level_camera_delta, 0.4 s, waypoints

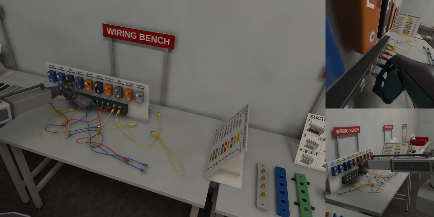R -435 994 1366, 14 89 44, 96 0 -29, 0, tips 19 36 104, 19 59 104, 7 33 70, -8 29 64, -17 31 57. Base. Camera 1047, 4 58 81, 100 -6 0

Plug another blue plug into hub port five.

R501497500500500500501t500504497i501494497m500500500r500500499l501500501 B500500500
